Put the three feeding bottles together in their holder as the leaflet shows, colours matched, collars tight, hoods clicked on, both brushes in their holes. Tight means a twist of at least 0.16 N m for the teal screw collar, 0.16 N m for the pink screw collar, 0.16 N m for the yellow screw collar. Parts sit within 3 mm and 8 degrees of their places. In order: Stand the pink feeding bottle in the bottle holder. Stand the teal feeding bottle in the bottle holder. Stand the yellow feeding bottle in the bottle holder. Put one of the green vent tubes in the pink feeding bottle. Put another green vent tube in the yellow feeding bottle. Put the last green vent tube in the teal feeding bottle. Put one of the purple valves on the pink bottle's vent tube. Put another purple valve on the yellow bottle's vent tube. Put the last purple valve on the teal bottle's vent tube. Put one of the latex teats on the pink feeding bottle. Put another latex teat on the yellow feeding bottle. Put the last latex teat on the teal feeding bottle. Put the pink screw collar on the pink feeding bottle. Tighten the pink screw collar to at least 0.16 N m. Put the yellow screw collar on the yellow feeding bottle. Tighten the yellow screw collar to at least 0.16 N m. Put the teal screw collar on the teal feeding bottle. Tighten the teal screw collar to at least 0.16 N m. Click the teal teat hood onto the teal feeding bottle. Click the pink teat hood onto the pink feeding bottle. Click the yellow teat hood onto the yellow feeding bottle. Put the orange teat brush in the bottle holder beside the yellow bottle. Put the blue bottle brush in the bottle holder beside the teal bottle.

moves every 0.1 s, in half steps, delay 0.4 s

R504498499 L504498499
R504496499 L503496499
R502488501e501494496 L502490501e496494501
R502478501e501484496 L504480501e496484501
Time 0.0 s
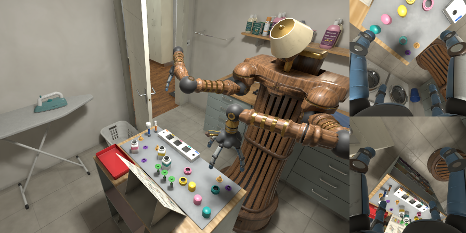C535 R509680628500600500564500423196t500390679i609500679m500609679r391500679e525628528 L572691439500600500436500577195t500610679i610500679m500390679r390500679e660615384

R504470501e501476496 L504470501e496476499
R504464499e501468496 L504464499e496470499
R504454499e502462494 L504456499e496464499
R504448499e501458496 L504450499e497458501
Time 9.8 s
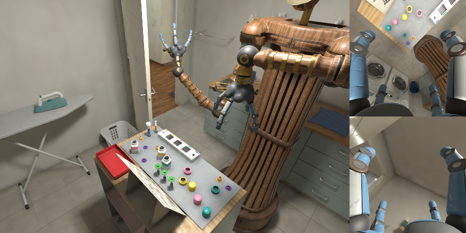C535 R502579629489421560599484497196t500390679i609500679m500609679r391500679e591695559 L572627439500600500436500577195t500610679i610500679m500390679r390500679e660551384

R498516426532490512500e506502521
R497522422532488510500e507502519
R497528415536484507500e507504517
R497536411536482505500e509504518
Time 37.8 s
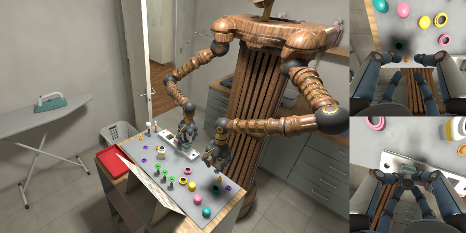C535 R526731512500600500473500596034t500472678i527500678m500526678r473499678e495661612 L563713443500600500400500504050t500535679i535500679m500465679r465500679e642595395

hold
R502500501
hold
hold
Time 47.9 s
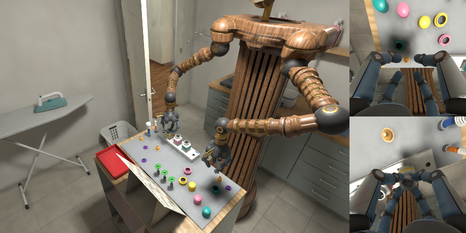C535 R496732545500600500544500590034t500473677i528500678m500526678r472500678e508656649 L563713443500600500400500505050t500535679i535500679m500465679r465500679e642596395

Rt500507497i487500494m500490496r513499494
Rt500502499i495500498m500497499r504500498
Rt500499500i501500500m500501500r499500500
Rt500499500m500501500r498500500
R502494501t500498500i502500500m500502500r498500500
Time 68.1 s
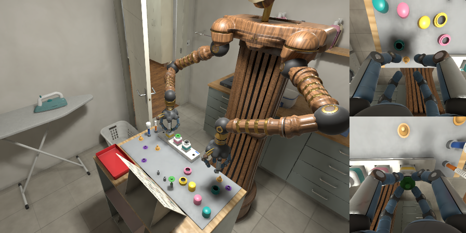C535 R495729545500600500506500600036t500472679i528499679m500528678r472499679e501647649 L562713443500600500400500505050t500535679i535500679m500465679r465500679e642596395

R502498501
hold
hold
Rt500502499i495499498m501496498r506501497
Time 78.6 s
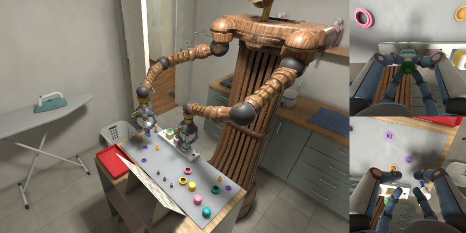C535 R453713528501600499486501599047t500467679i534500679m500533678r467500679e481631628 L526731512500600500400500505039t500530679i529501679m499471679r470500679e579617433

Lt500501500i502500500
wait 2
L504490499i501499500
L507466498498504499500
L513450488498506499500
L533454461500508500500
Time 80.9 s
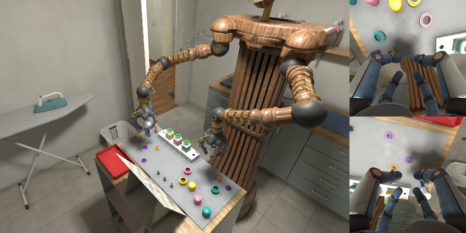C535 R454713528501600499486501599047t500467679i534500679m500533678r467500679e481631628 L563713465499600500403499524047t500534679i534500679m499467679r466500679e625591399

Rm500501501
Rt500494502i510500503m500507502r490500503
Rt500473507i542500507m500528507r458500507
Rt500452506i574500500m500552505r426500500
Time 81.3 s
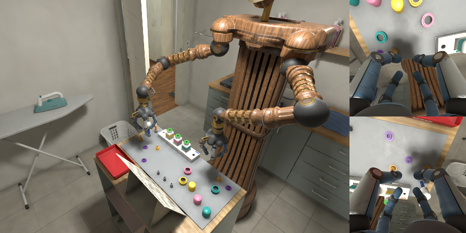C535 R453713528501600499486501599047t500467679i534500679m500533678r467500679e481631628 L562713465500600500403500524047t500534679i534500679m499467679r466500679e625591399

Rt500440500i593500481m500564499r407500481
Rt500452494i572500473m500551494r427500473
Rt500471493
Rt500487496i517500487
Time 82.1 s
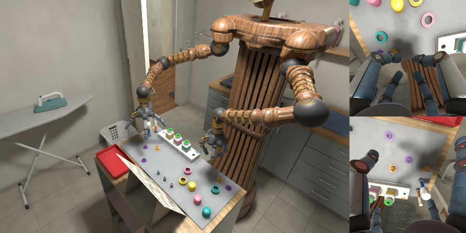C535 R453713528501600499486501599195t500393680i640500662m500607680r359500662e481631628 L562713465500600500403500524047t500534679i534500679m499467679r466500679e625591399

Rt500513500m500489500
Rt500510500m500488500
Rt500506500m500488500
R504500499t500505500m500489500
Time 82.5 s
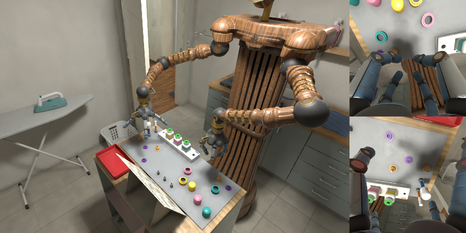C535 R453713528501600499486501599196t500390679i646500657m500609679r354500658e481631628 L562713465500600500403500524047t500534679i534500679m499467679r466500679e625591399

R503502499t500505500m500489500
R503504499t500506500m500489500
R503508499t500507500m500489500
R503512499t500508500m500489500
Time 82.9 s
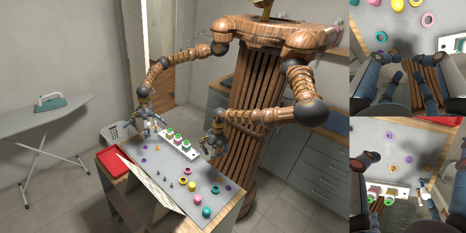C535 R453713528501600499486501599171t500405679i646500657m500595679r354500658e481631628 L562713465500600500403500524047t500534679i534500679m499467679r466500679e625591399

R501516498t500508500m500488500
R501522498t500508500m500488500
R501530496t500508500m500488500
R498540495t500508500m500488500
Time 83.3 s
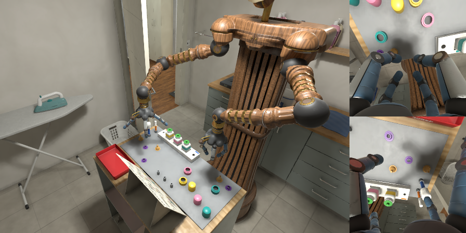C535 R453715527501600500486500599147t500414679i646500657m500580679r354500658e481632628 L562713465500600500403500524047t500534679i534500679m499467679r466500679e625591399

R494548494t500508500m500488500
R493560491t500509500m500488500
R491574490t500511500m500488500e510538467
R493580491t500512500m500487498e512542466
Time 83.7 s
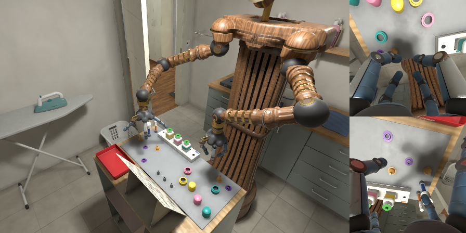C535 R453720527501600500486501599126t500422679i646500657m500568679r354500658e482634627 L562713465500600500403500524047t500534679i534500679m499467679r466500679e625591399

R498582493t500512499m500487493e513540469
R499572496t500513500m500488490
R499556497t500512500m500489487
R502534501t500512496m500489490
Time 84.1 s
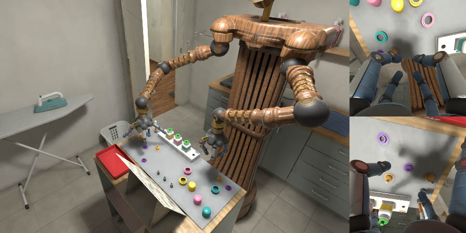C535 R451734525501600500486500599100t500434679i646500657m500554679r354500657e483640622 L562713465500600500403500524047t500534679i534500679m499467679r466500679e625591399

Rt500512490m500489494
R502498501t500511487m500495498
Rt500511488m500496499
Rt500511493m500497500
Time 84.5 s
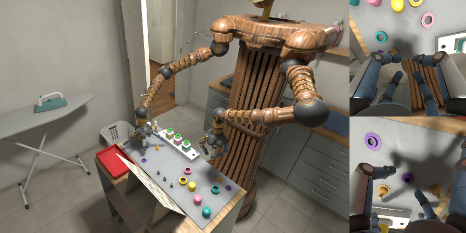C535 R449750524501600500486500599068t500450679i646500657m500537669r354500657e486647616 L562713465500600500403500524047t500534679i534500679m499467679r466500679e625591399

hold
Rt500506499
Rt500494503i499500501m500497498r501500501
Rt500494501i496500504m500496497r506500505
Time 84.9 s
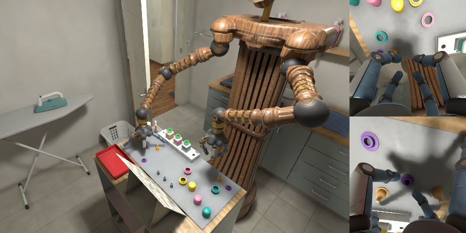C535 R449752524501600500486501599042t500467664i646500657m500528663r354500657e486648616 L562713465500600500403500524047t500534679i534500679m499467679r466500679e625591399

Rt500498499i499500500m500501500r499500500
R504500501t500504498i501500499m500501501
R506508502t500506498i500500499m500499500r499500500
R506512502501500503500t500502500i502500498m500501501r499500499
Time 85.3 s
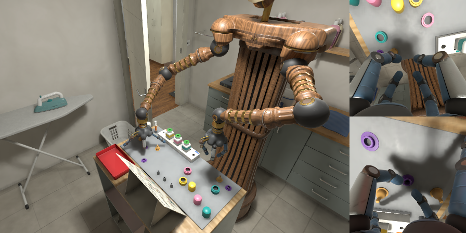C535 R449752524501600499486501599034t500472663i646500658m500526663r354500658e486648616 L562713465500600500403500524047t500534679i534500679m499467679r466500679e625591399

R506512502i501500499m500499500
R504512499500500500500t500502499i498500502m500497498r502500501
R503514499t500501500i501500500m500501500r497500497
R502512501t500502500m500502501r497500497
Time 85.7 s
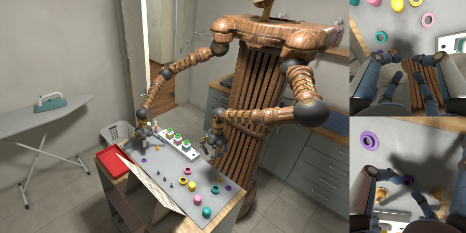C535 R450753524501600500486501599034t500471663i645500658m500525662r354500658e487648616 L562713465500600500403500524047t500534679i534500679m499467679r466500679e625591399

Rt500501501r494500495
Rr497500497
Rr495500496
Rr497500497
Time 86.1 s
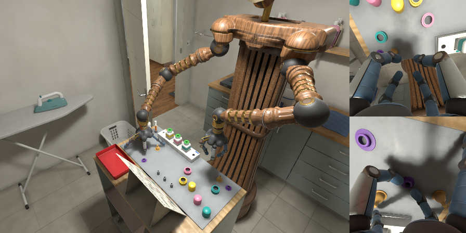C535 R450757524500600500486500599030t500473662i644500659m500523661r360500663e487649615 L562713465500600500403500524047t500534679i534500679m499467679r466500679e625591399

Rt500505500m500495500
hold
Rt500505500m500495500
Rt500505500m500495500
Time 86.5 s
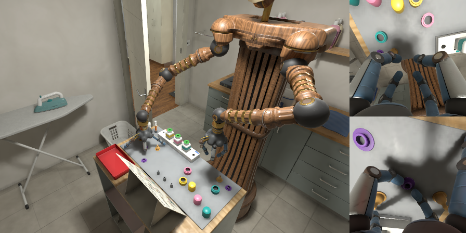C535 R450757524500600500486500599032t500474663i646500657m500526663r356500659e487650615 L562713465500600500403500524047t500534679i534500679m499467679r466500679e625591399

Rt500505500m500495500
Rt500505500m500495500
Rt500499500m500495500
Rt500502498i499500501m500497497r501500501
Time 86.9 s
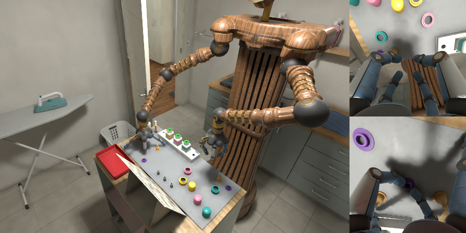C535 R450757524500600500486500599023t500479663i646500658m500521663r354500658e487650615 L562713465500600500403500524047t500534679i534500679m499467679r466500679e625591399

Rt500504496i495500504m500494495r507500506
R503500499i492500506m500496496
R503486499t500505497i492500506m500495496r508500506
R504460499i492500506r508500506
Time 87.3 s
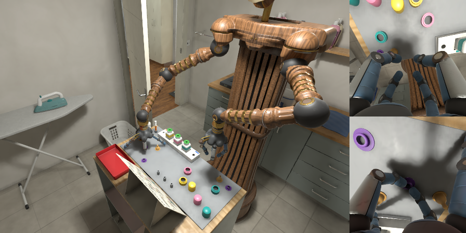C535 R450757524500600500486500599016t500483664i646500658m500518664r354500657e487649615 L562713465500600500403500524047t500534679i534500679m499467679r466500679e625591399

R506434500i492500506r508500506
R512414502i492500505r508500505e488472517
R518404502i492500505r508500505e489470519
R530406500i492500505r508500505
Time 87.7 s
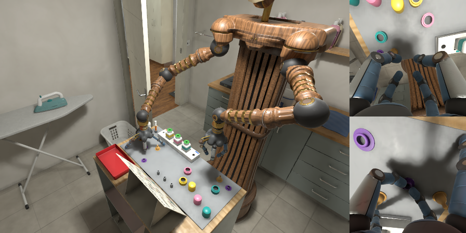C535 R450756524500600500486500599015t500483663i639500663m500518663r361500663e487649615 L562713465500600500403500524047t500534679i534500679m499467679r466500679e625591399

R542416502i493500504r508500505
R561430503i494500503
R577448505
R592474506e510510514
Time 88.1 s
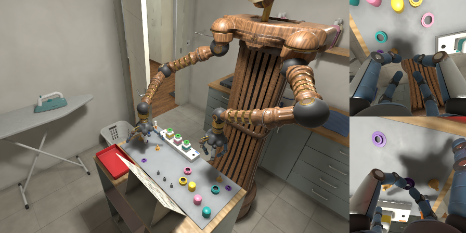C535 R452739525499600500486500599015t500483663i629500670m500518663r371500670e485643621 L562713465500600500403500524047t500534679i534500679m499467679r466500679e625591399

R598490506e513520511
R600498506e514522507
R600498506e513520505
R599496508e512520502
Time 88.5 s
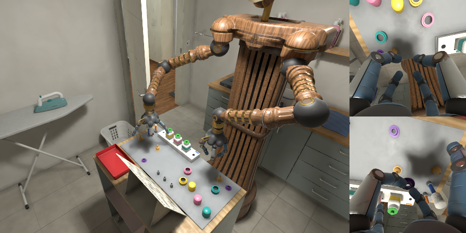C535 R464724525499600499486500599015t500483663i622500674m500518663r378500674e484638627 L562713465500600500403500524047t500534679i534500679m499467679r466500679e625591399

R600494506e511522498
R600494505e511522493
R588500504e510522489
R564512504
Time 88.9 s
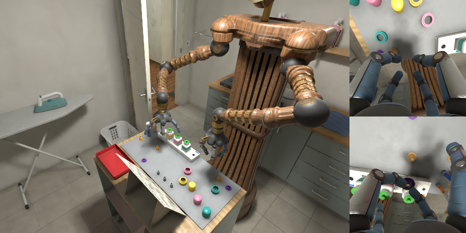C535 R486723527499600499486500599015t500483663i621500674m500518663r378500675e488642631 L562713465500600500403500524047t500534679i534500679m499467679r466500679e625591399

R540518502
R518514502
R504508501
R502504501
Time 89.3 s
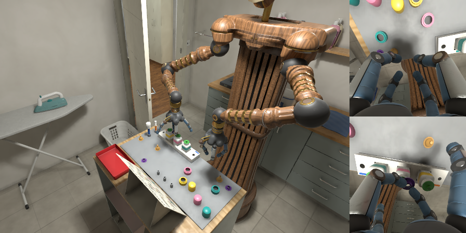C535 R508722528499600500486500599015t500483663i621500674m500518663r378500675e491648631 L563713465500600500403500524047t500534679i534500679m499467679r466500679e625591399

hold
hold
hold
R500498500
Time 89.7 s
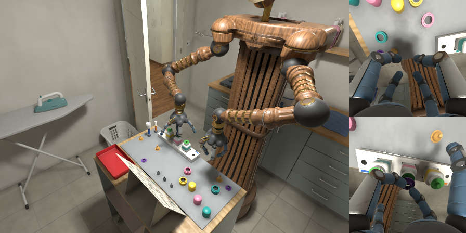C535 R511726529500600500486500599015t500483663i621500674m500518663r378500675e492649631 L562713465500600500403500524047t500534679i534500679m499467679r466500679e625591399

R498500499
R499506497
R501508498
R502510501
R504510501
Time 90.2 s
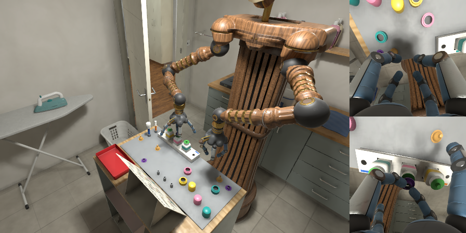C535 R511726529500600500486500599015t500483663i621500674m500518663r378500675e492649631 L563713465500600500403500524047t500534679i534500679m499467679r466500679e625591399

R504510501
R502508501
R502508501
R502510501
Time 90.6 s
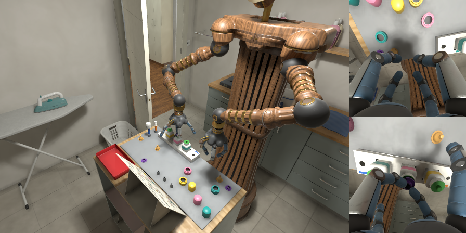C535 R510728528500600500486500599015t500483663i621500674m500518663r378500675e492649630 L562713465500600500403500524047t500534679i534500679m499467679r466500679e625591399

hold
R502496501
hold
Rm501494497
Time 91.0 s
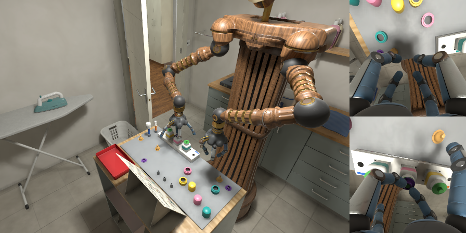C535 R511730528500600500486500599016t500483663i621500674m500518663r378500675e492650631 L562713465500600500403500524047t500534679i534500679m499467679r466500679e625591399

hold
hold
hold
hold
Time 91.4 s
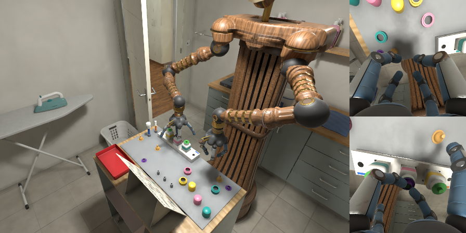C535 R510730528500600500486500599015t500483663i621500674m500518663r378500675e492650631 L562713465500600500403500524047t500534679i534500679m499467679r466500679e625591399

Rt500502499m500497498
Rt500501500m500499500
Rt500499500m500501500
Rt500498500m500502500
Rt500497500m500503500
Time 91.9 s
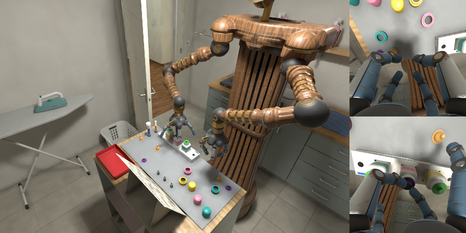C535 R510730528500600500486500599015t500483663i621500674m500518663r378500675e492650631 L563713465500600500403500524047t500534679i534500679m499467679r466500679e625591399

Rt500493500i509500495m500506500r491500495
Rt500493500i515500491m500506500r484500490
Ri516500490r481500487
Ri513500491
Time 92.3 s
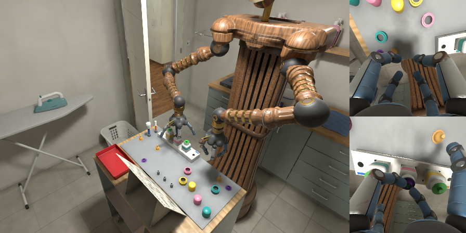C535 R510730528500600500486500599017t500483663i621500674m500519663r378500675e492650631 L562713465500600500403500524047t500534679i534500679m499467679r466500679e625591399

Ri511500492r491500492
Ri508500494r494500495
hold
R502484501500504500500
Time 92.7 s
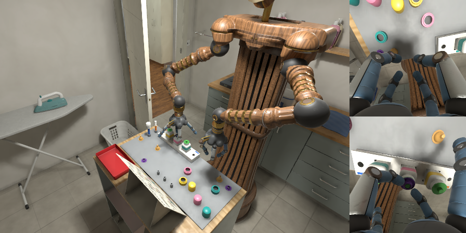C535 R510730528500600500486500599030t500475663i634500667m500525663r365500666e492650631 L562713465500600500403500524047t500534679i534500679m499467679r466500679e625591399

R498458499500510500500
R479452486500514500500
R448470466500516500500i500500499e486498469
R428488453500516500500e484502456
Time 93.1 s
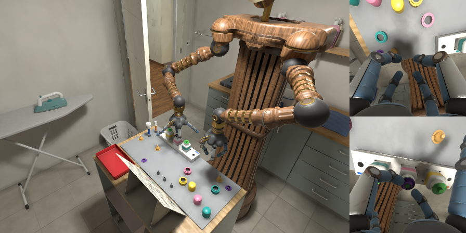C535 R510730528500600500486500599032t500475663i645500658m500526663r354500658e492650631 L562713465500600500403500524047t500534679i534500679m499467679r466500679e625591399

R421496448500516500500i501500499r500500499e484500451
R419498447499516502500i503500497e482496449
R420498452499516502500i503500497r499500499e481492448
R420502452499516502500i505500496e483494447
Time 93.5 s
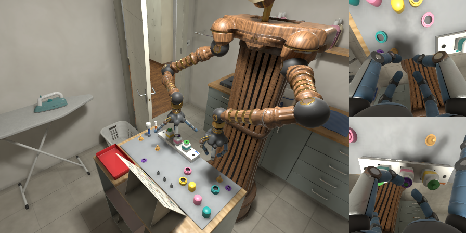C535 R505722525500600500496500600032t500475663i645500658m500526663r354500658e490648628 L563713465500600500403500524047t500534679i534500679m499467679r466500679e625591399

R422510452499516502500i503500497e486498444
R425524454499516504500
R431542456499516504500i504500496
R438556460499516504500i503500497
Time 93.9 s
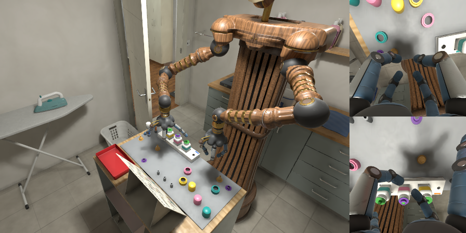C535 R486722513501600500508500600032t500475663i642500661m500526663r355500657e486647617 L562713465500600500403500524047t500534679i534500679m499467679r466500679e625591399

R445566465497516503500i503500497
R450570469497516503500
R451572471499516504500i503500497
R454568475499516504500i503500497
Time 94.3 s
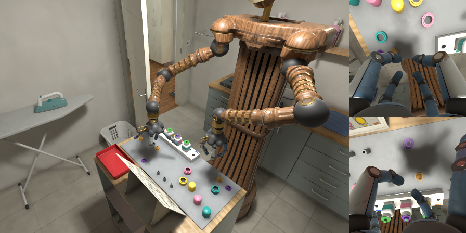C535 R469727503501600501521499598032t500475663i641500662m500526663r354500657e484647605 L562713465500600500403500524047t500534679i534500679m499467679r466500679e625591399

R465556479499516504500i503500497
R479536486499512504500i503500497
R491514495
Ri505500496
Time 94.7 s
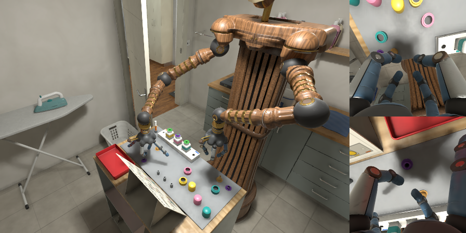C535 R457743495501600501533499594032t500475663i640500663m500526663r354500657e485650593 L562713465500600500403500524047t500534679i534500679m499467679r466500679e625591399

Ri506500495
hold
R504504501i505500496
R508510503i505500496
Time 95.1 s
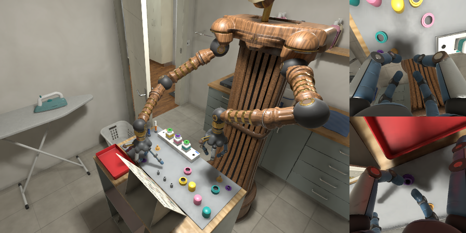C535 R451752491501600501541499591032t500475663i637500665m500526663r354500657e487652585 L562713465500600500403500524047t500534679i534500679m499467679r466500679e625591399

R508512503i505500496
R504512501i503500497
R502512501
R502516501
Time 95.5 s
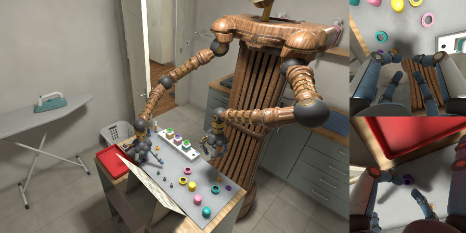C535 R451752492500600500541500591032t500475663i640500663m500526663r354500657e487652586 L563713465500600500403500524047t500534679i534500679m499467679r466500679e625591399

R502514501
hold
R502498501499500502500
hold
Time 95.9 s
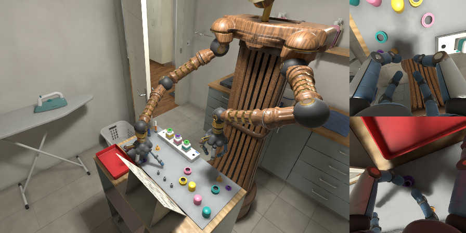C535 R452755492500600500541500591032t500475663i645500658m500526663r354500657e488654585 L563713465500600500403500524047t500534679i534500679m499467679r466500679e625591399

hold
Rt500505500m500494500
hold
Rt500505500
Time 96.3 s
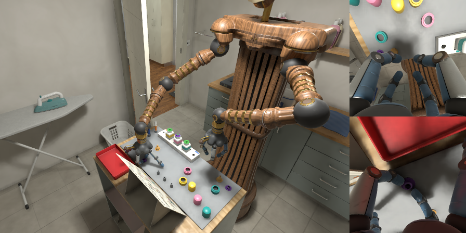C535 R451758492500600500541500591032t500475663i646500658m500526663r354500657e489654585 L562713465500600500403500524047t500534679i534500679m499467679r466500679e625591399

Rt500505500m500494499
Rt500505500m500494500
Rt500505500m500494500
Rt500501499m500498499
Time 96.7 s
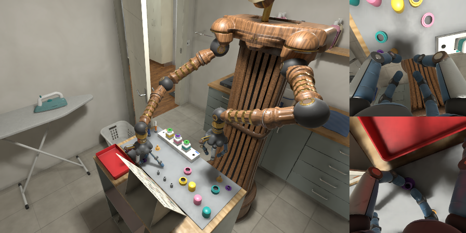C535 R451758492500600500541500591023t500479663i646500658m500521664r354500657e489654585 L563713465500600500403500524047t500534679i534500679m499467679r466500679e625591399

Rt500503497i497500503m500495495r504500503
Ri492500506m500494494r507500506
Rt500505497m500494496r508500506
R507484505500498500500i492500506r508500506
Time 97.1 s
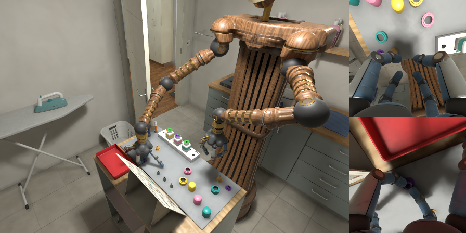C535 R451757492499600500541500591015t500483664i646500658m500518665r354500657e489654585 L563713465500600500403500524047t500534679i534500679m499467679r466500679e625591399

R510460512500494500500i492500506r508500506e496496518
R519440524500490500500i492500505r508500505
R531428537500488500500i492500505r508500505
R539424544500488500500i492500505r508500505
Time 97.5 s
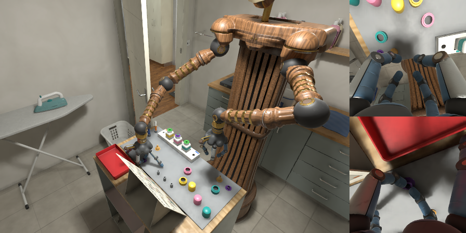C535 R452757492500600500541500591015t500483663i638500664m500518663r361500663e488654586 L562713465500600500403500524047t500534679i534500679m499467679r466500679e625591399

R542424547501490498500i493500504r507500504
R544426550501490496500i493500504r506500504
R545430552501488496500t500504497r505500503
R550440556503488499500e503488556
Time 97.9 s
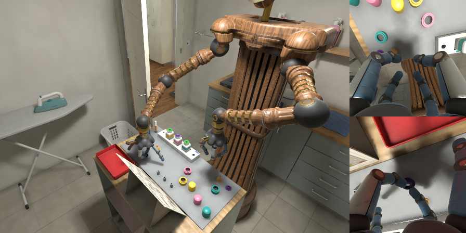C535 R456744498498600499534501594015t500483663i629500670m500518664r371500669e486652599 L563713465500600500403500524047t500534679i534500679m499467679r466500679e625591399

R554448562503488499500
R561460567501490496500
R563474572501490496500
R564488574503488497500e523500566
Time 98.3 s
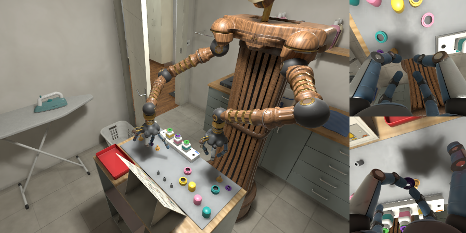C535 R465730507499600499527502596015t500483663i622500674m500518664r377500673e485648611 L562713465500600500403500524047t500534679i534500679m499467679r466500679e625591399

R564496576503488499500e529502566
R566502575503488499500e531498567
R566504575503488497500e532494565
R558510564501490496500
